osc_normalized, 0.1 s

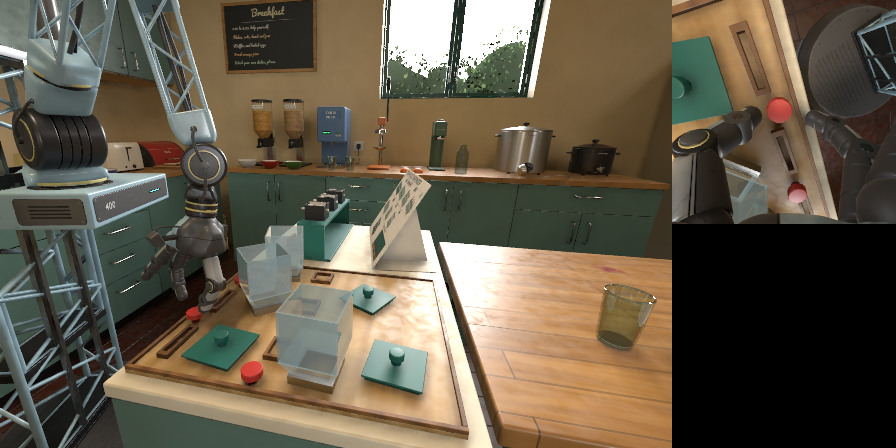R 393 -193 64, -17 -9 -98, -81 59 8, 51, tips 0 -39 176, 30 125 157, 0 36 178, -30 125 157. Base. Camera 651 -780 394, 7 96 -28, 100 -7 1

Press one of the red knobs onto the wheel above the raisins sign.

[0.002, -0.003, -0.022, 0.000, 0.000, 0.000, 0.32, 0.000, 0.000, 0.000, 0.000, 0.000, 0.000, 0.000, 0.000, 0.000, 0.000, 0.000, 0.000, 0.000, 0.000, 0.000]
